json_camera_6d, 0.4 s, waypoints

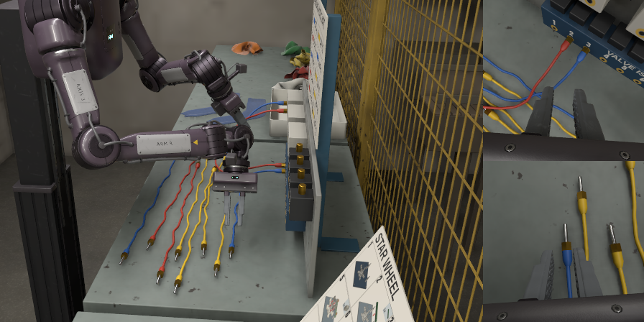R -19 150 1344, -4 99 -14, -100 -4 4, 20. L 6 -106 1574, 47 67 57, 43 38 -82, 20. Base. Camera 771, 2 -91 -42
{"right": {"position": [-0.019, 0.150, 1.344], "rotation": [-0.037, -0.144, -0.989, -0.998, -0.036, 0.043], "gripper": 0.020}, "left": {"position": [0.006, -0.106, 1.574], "rotation": [0.767, -0.632, 0.110, 0.433, 0.384, -0.815], "gripper": 0.020}, "base": [0.000, 0.000, 0.000]}

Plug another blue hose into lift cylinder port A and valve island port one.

{"right": {"position": [-0.024, 0.211, 1.363], "rotation": [-0.044, -0.149, -0.988, -0.998, -0.044, 0.051], "gripper": 0.020}, "left": {"position": [0.005, -0.106, 1.576], "rotation": [0.767, -0.632, 0.110, 0.433, 0.383, -0.816], "gripper": 0.020}, "base": [0.000, 0.000, 0.000]}
